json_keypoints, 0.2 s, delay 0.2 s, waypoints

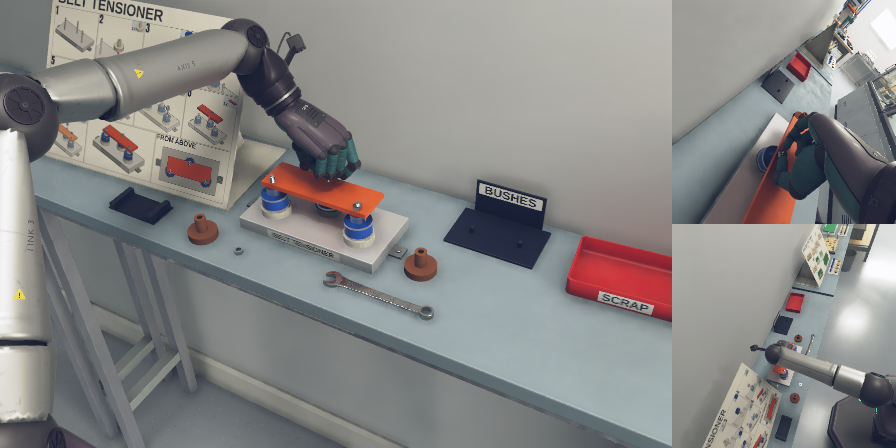R 661 3 963, 0 1 -100, 10 -100 -1, 6, tips 17 32 106, 18 60 109, 6 45 63, -10 43 56, -22 42 51. Base. Camera -100 -523 1641, 64 43 -64, 52 -85 -6
{"arm": {"points": [661.3, 2.8, 1082.6, 660.1, 16.2, 962.7, 662.6, -9.3, 962.5], "thumb": [17.1, 31.8, 106.0], "index": [18.0, 59.6, 108.9], "middle": [6.5, 45.1, 62.9], "ring": [-10.5, 43.3, 56.3], "little": [-22.0, 42.0, 51.0]}, "base": [0.0, 0.0, 0.000]}

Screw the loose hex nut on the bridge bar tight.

{"arm": {"points": [662.5, 2.2, 1082.5, 649.0, 10.3, 962.6, 674.5, -5.6, 962.5], "thumb": [17.1, 29.0, 106.1], "index": [17.2, 64.7, 108.3], "middle": [6.5, 44.4, 71.5], "ring": [-10.4, 40.7, 62.2], "little": [-21.3, 39.5, 56.1]}, "base": [0.2, 0.0, 0.000]}
